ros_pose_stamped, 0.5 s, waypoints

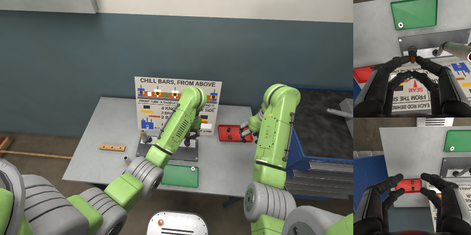R 464 -283 1042, 0 0 -100, -1 100 0, 35, tips 18 -26 146, 18 26 146, -18 26 146, -18 -25 146. L 495 -21 981, 0 0 -100, 14 99 0, 9, tips 18 13 146, 18 -12 146, -18 -6 144, -18 6 144. Base. Head 5 55. Camera 105 5 1667, 57 5 -82, 9 -100 0
right_pose: {position: {x: 0.4635, y: -0.2834, z: 1.0417}, orientation: {x: -0.004, y: 1.000, z: 0.001, w: 0.001}}
right_gripper: {position: 0.0355}
right_thumb: {thumb_x: 0.0183, thumb_y: -0.0255, thumb_z: 0.1460}
right_index: {index_x: 0.0184, index_y: 0.0260, index_z: 0.1462}
right_middle: {middle_x: -0.0184, middle_y: 0.0258, middle_z: 0.1465}
right_ring: {ring_x: -0.0184, ring_y: -0.0251, ring_z: 0.1462}
left_pose: {position: {x: 0.4951, y: -0.0208, z: 0.9811}, orientation: {x: 0.072, y: 0.997, z: 0.000, w: 0.000}}
left_gripper: {position: 0.0088}
left_thumb: {thumb_x: 0.0179, thumb_y: 0.0130, thumb_z: 0.1460}
left_index: {index_x: 0.0184, index_y: -0.0118, index_z: 0.1460}
left_middle: {middle_x: -0.0184, middle_y: -0.0060, middle_z: 0.1439}
left_ring: {ring_x: -0.0184, ring_y: 0.0060, ring_z: 0.1438}
base: {forward: 0.0000, left: 0.0000, turn_left: 0.000}
head: {pan: 0.086, tilt: 0.959}

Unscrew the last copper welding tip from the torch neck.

right_pose: {position: {x: 0.4636, y: -0.2831, z: 1.0418}, orientation: {x: 0.000, y: 1.000, z: 0.000, w: 0.000}}
right_gripper: {position: 0.0356}
right_thumb: {thumb_x: 0.0182, thumb_y: -0.0246, thumb_z: 0.1460}
right_index: {index_x: 0.0184, index_y: 0.0258, index_z: 0.1459}
right_middle: {middle_x: -0.0184, middle_y: 0.0259, middle_z: 0.1464}
right_ring: {ring_x: -0.0184, ring_y: -0.0253, ring_z: 0.1462}
left_pose: {position: {x: 0.4955, y: -0.0144, z: 0.9809}, orientation: {x: -0.119, y: 0.993, z: 0.001, w: 0.000}}
left_gripper: {position: 0.0000}
left_thumb: {thumb_x: 0.0180, thumb_y: 0.0033, thumb_z: 0.1421}
left_index: {index_x: 0.0184, index_y: 0.0005, index_z: 0.1406}
left_middle: {middle_x: -0.0184, middle_y: 0.0008, middle_z: 0.1410}
left_ring: {ring_x: -0.0184, ring_y: -0.0008, ring_z: 0.1410}
base: {forward: -0.0003, left: -0.0001, turn_left: 0.000}
head: {pan: 0.087, tilt: 0.959}
